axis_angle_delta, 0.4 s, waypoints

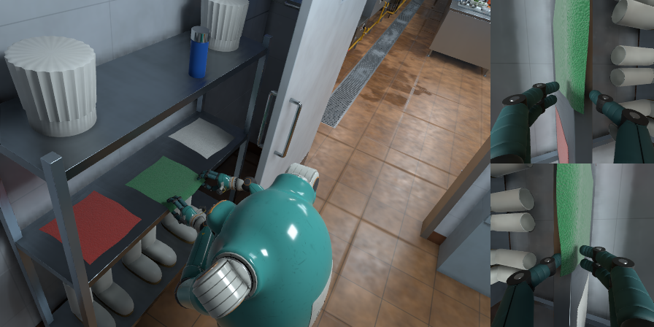R 460 -391 784, 93 21 -31, 30 8 95, 24, tips 0 -22 145, 12 19 147, -12 19 147. L 464 -180 784, 92 -25 -30, -29 8 -95, 47, tips 0 35 145, 12 -27 146, -12 -31 147. Camera -134 662 1950, 27 -72 -64, -86 -48 18

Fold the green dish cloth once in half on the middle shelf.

right position: -0.2 0.0 0.0; gripper: 1.0; thumb: 0.0 0.7 0.0; index: 0.0 -0.8 0.0; middle: 0.0 -0.8 0.0
left position: -0.2 0.0 0.0; gripper: 3.2; thumb: 0.0 -0.8 0.0; index: 0.0 0.8 0.0; middle: 0.0 0.9 0.0
